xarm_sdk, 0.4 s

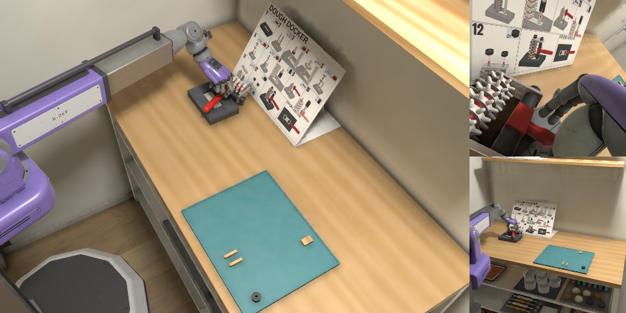R 790 -74 69, -1 -1 -100, 23 -97 1, 32, tips 15 24 122, 24 71 123, 7 70 123, -8 32 78, -18 32 71. Base. Camera -21 -940 1172, 45 44 -78, 70 -71 0
arm.set_servo_cartesian([789.8, -74.3, 68.6, 179.6, 0.9, 13.2])
arm.set_gripper_position(289)
arm.move_thumb(14.7, 23.9, 121.8)
arm.move_index(24.0, 70.6, 122.7)
arm.move_middle(6.6, 70.5, 123.3)
arm.move_ring(-8.3, 31.6, 77.6)
arm.move_little(-17.8, 31.9, 70.7)
base.move(0.0, 0.0, 0.0)

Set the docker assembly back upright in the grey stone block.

arm.set_servo_cartesian([789.1, -74.7, 61.6, 179.8, 4.1, 13.7])
arm.set_gripper_position(287)
arm.move_thumb(14.8, 23.8, 122.1)
arm.move_index(23.9, 69.9, 123.0)
arm.move_middle(6.6, 70.6, 123.3)
arm.move_ring(-8.3, 31.6, 77.7)
arm.move_little(-17.8, 31.9, 70.8)
base.move(0.2, 0.0, 0.0)
